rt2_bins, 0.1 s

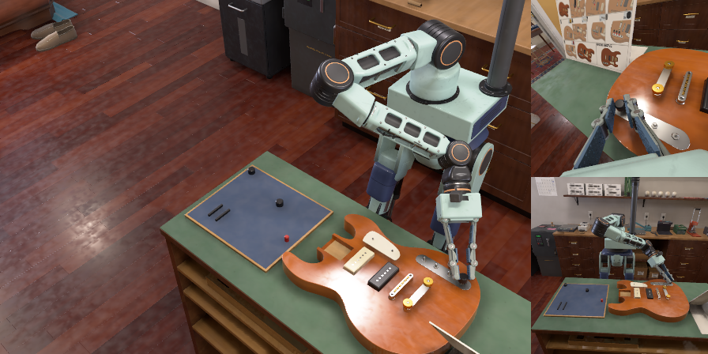R 444 360 918, 61 53 -59, 65 -76 -1, 21. Base. Camera 1390 715 2097, -51 -54 -67, -68 73 -7

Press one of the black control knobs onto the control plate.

0 128 128 126 128 128 128 235 128 128 128
